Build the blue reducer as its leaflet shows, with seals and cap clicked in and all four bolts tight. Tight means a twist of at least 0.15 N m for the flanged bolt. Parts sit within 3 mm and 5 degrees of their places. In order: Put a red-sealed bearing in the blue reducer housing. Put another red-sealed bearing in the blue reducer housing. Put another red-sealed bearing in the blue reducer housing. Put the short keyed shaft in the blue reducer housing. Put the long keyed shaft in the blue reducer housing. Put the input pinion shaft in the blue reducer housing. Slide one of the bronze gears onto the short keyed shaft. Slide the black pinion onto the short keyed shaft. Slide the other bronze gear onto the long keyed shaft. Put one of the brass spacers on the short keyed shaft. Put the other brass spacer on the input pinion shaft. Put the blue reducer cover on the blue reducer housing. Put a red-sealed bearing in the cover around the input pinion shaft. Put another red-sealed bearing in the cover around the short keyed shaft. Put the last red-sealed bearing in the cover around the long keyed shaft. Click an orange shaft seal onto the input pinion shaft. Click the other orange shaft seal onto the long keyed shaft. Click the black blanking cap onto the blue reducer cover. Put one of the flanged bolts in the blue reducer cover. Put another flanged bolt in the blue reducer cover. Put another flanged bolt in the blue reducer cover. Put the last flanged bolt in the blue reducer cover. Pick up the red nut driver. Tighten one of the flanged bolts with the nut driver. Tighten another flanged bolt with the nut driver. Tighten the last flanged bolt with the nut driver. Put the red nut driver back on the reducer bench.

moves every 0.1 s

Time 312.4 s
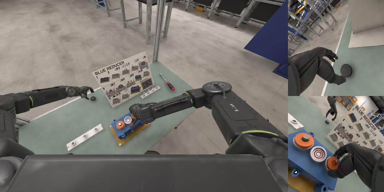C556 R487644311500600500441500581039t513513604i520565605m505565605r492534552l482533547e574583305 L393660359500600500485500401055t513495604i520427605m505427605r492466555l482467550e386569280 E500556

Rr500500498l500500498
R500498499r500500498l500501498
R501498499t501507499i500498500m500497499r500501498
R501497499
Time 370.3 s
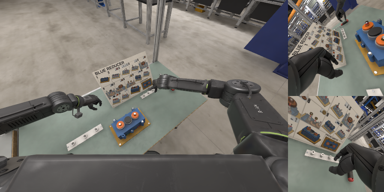C556 R521643362500600499485501599012t513522605i513557606m506536562r492534555l482534549e588576302 L430632319501600499445500417010t513476605i513444606m505463562r491466555l482467550e373560247 E500556

R513502540501526500500e472505511 L481494511501476501500
R513502540501525500500e469504512 L481493511501476501500
R513503540501525500500 L483493510500478501500
R513504539501525499500 L486494508500481500500
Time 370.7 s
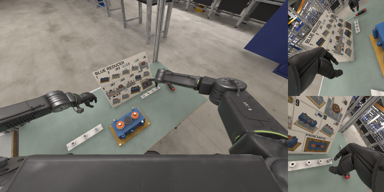C556 R526644376499600499514501599012t513522605i513557606m506536562r492534555l482534549e579577306 L424630323500600500469500405010t513476605i513444606m505463562r491466555l482467550e373559246 E500556

R511507535501523499500 L490496506500486500500
R510510529501520499500 L493497504500490500500
R506512518501515500500 L496498501500494501500
R504512509
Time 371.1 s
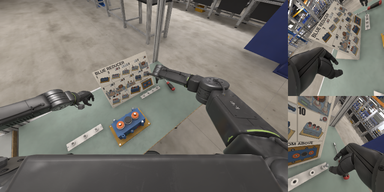C556 R529647386500600499537501593012t513522605i513557606m506536562r492534555l482534549e567580308 L421630325501600500482500402010t513476605i513444606m505463562r491466555l482467550e373559246 E500556

R502509502501504500500
R501505499
hold
hold
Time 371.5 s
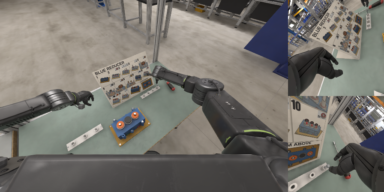C556 R529650387500600500540500591012t513522605i513557606m506536562r492534555l482534549e565581308 L421629325500600500483500401010t513476605i513444606m505463562r491466555l482467550e373559246 E500556

R500500499
hold
hold
L501499499
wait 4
R501498499
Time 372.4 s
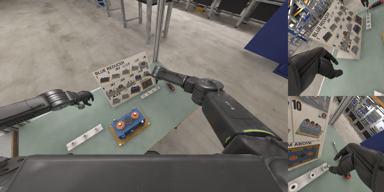C556 R529650387500600500540500592012t513522605i513557606m506536562r492534555l482534549e564581308 L420629325500600500483500401010t513476605i513444606m505463562r491466555l482467550e373559246 E500556

hold
hold
hold
R504507499
R506514500
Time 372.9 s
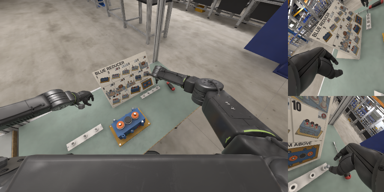C556 R529650387500600500540500592012t513522605i513557606m506536562r492534555l482534549e564581308 L420629325500600500483500401010t513476605i513444606m505463562r491466555l482467550e373559246 E500556

R506521500
R504522500
R502520499
R501515499
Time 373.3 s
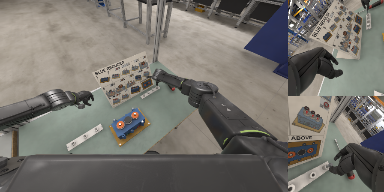C556 R531657388500600500540500592012t513522605i513557606m506536562r492534555l482534549e561585307 L420629325500600500483500401010t513476605i513444606m505463562r491466555l482467550e373559246 E500556

R501509498
R501504498
hold
hold
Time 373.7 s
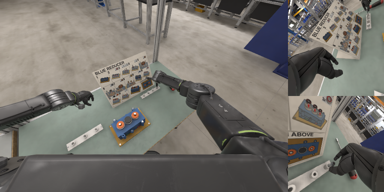C556 R531659388500600500540500592012t513522605i513557606m506536562r492534555l482534549e559586306 L420629325500600500483500401010t513476605i513444606m505463562r491466555l482467550e373559246 E500556

Rt500505499i500495499l501499501
Rt500507500i500493500
Rt500506500
Rt500505500i501494500
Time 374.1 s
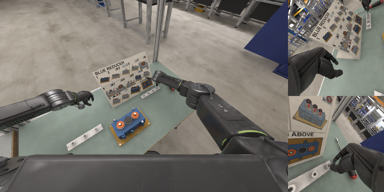C556 R531659388500600500540500592003t513528605i513551606m506536562r492534555l482533550e559586306 L420629325500600500483500401010t513476605i513444606m505463562r491466555l482467550e373559246 E500556

Rt500506500i501493500
Rt500503499i501496499
Rt501508497i502491496m500500499r500500499l500500499
Rm500500498r500500498l500500498
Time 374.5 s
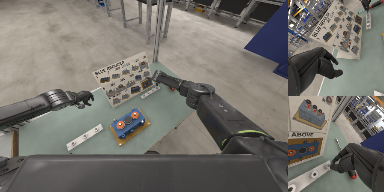C556 R531659388500600500540500592000t513529605i514547606m506536562r492534555l482533550e559586306 L420629325500600500483500401010t513476605i513444606m505463562r491466555l482467550e373559246 E500556

Rt501513497i501489496m500500497
Rt501514497i501489497m500500497r500500498l500500498
Rt502514496i502487496m500500497r500500498l500500498
R501497498t502514495i502485495m500500497r500500498
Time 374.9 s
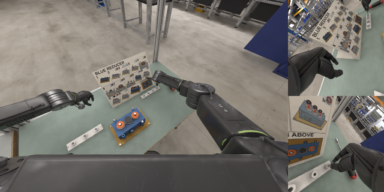C556 R531659388500600500540500592000t512530605i513548606m506536558r492534552l482533547e559586306 L420629325500600500483500401010t513476605i513444606m505463562r491466555l482467550e373559246 E500556

R501494499t503515495i503484494r500500498l501501498
R501491499t503516494i503482493m500500498r500500498
R502489499t503518494m500500498r500500498l500501498
R501483498t503518493i500481492r500500498
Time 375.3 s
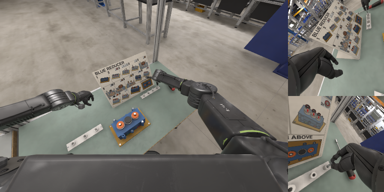C556 R531657388500600500540500592000t509533604i521546606m506536555r492534550l482534545e561585306 L420629325500600500483500401010t513476605i513444606m505463562r491466555l482467550e373559246 E500556

R501478498e509487505
R501475498t509516494i497481491m500501498r500501498l500501499e510486506
R502477499t511517494i501482492
R501484498
